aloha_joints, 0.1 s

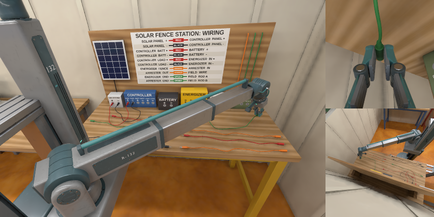R joints -36 92 234 234 1 -70 -4, 863 602 85, 29 24 -93, -64 77 -1, 11. Torso joints 630. Base. Camera 401 -263 673, -13 83 -54, 99 12 -5
[-0.633, 1.609, 0.234, 0.234, 0.021, -1.225, -0.071, 0.12, 0.630, 0.000, 0.000, 0.000]

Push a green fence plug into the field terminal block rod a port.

[-0.643, 1.610, 0.238, 0.238, 0.106, -1.239, -0.300, 0.00, 0.630, 0.000, 0.000, 0.000]
